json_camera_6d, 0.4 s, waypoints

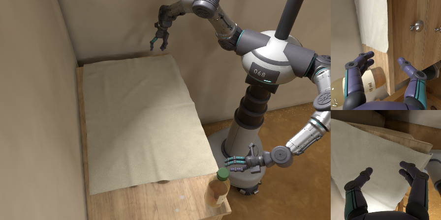R -38 -282 1288, -29 72 63, 81 -17 56, 45, tips 0 -28 96, 8 28 97, -8 27 97. L 223 195 972, -87 26 42, 49 56 66, 40, tips 0 26 96, 8 -25 97, -8 -25 97. Camera 1790, 0 -62 -78
{"right": {"position": [-0.038, -0.282, 1.288], "rotation": [-0.513, -0.674, 0.532, 0.808, -0.170, 0.564], "gripper": 0.045, "thumb": [0.000, -0.028, 0.096], "index": [0.008, 0.028, 0.097], "middle": [-0.008, 0.027, 0.097]}, "left": {"position": [0.223, 0.195, 0.972], "rotation": [0.065, -0.783, 0.619, 0.495, 0.564, 0.662], "gripper": 0.040, "thumb": [0.000, 0.026, 0.096], "index": [0.008, -0.025, 0.097], "middle": [-0.008, -0.025, 0.097]}}

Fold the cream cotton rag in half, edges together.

{"right": {"position": [0.040, -0.299, 1.338], "rotation": [-0.686, -0.573, 0.449, 0.647, -0.196, 0.737], "gripper": 0.045, "thumb": [0.000, -0.028, 0.096], "index": [0.008, 0.028, 0.097], "middle": [-0.008, 0.028, 0.097]}, "left": {"position": [0.223, 0.195, 0.972], "rotation": [0.063, -0.783, 0.619, 0.495, 0.563, 0.662], "gripper": 0.040, "thumb": [0.000, 0.026, 0.096], "index": [0.008, -0.025, 0.097], "middle": [-0.008, -0.025, 0.097]}}
